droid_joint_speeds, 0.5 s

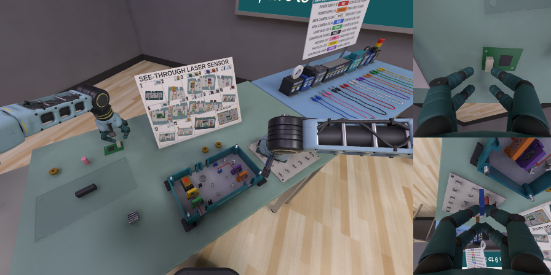R joints 105 52 -112 129 59 -86 18, 468 -216 123, 48 -26 -84, 47 88 0, 2, tips 19 -9 130, 19 9 131, -19 4 131, -19 -6 130. L joints 94 45 -113 64 93 -66 -41, 614 380 46, 18 10 -98, -49 87 0, 28, tips 18 22 131, 19 -22 131, -19 -21 131, -19 22 131. Torso joints 700. Base. Head 0 47. Camera 134 1 549, 68 0 -73, 0 -100 0

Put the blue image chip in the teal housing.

[-0.11, -0.29, -0.01, -0.18, -0.04, 0.76, -1.03, 1.00, 0.000, 0.000, 0.000, 0.000, 0.000, 0.000, 0.000, 0.000, 0.000, 0.000, 0.000, 0.000, 0.00, 0.00, 0.00, 0.00, 0.00, 0.00, 0.00, 0.75, 0.000, 0.000, 0.000, 0.000, 0.000, 0.000, 0.000, 0.000, 0.000, 0.000, 0.000, 0.000, -0.002, 0.000, 0.000, 0.000, 0.00, 0.00]
